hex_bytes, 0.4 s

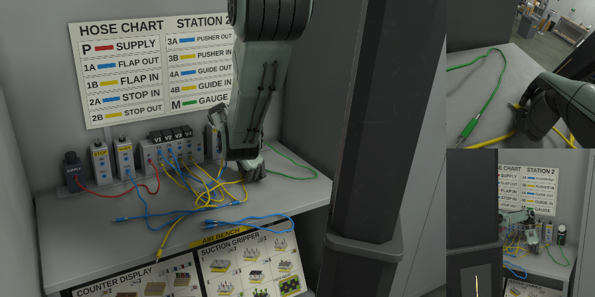R 100 729 1182, 2 97 23, 73 14 -66, 0, tips 22 43 129, 24 68 131, 8 53 77, -14 50 69. Base. Camera 733, 0 46 89, 100 0 0

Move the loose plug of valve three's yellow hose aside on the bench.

8BA95A6E17D97FF837FFF800800800800800800800800800800800800800800800
